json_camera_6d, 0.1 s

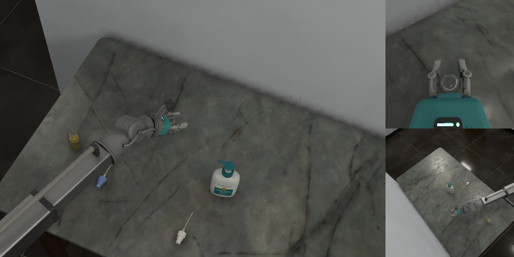R -39 -26 1574, 71 -14 69, 54 74 -41, 30. Camera 1379, 7 -52 -85
{"arm": {"position": [-0.039, -0.026, 1.574], "rotation": [0.453, -0.661, -0.598, 0.538, 0.738, -0.408], "gripper": 0.030}}

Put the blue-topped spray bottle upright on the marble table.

{"arm": {"position": [-0.039, -0.026, 1.574], "rotation": [0.452, -0.661, -0.599, 0.538, 0.738, -0.407], "gripper": 0.046}}
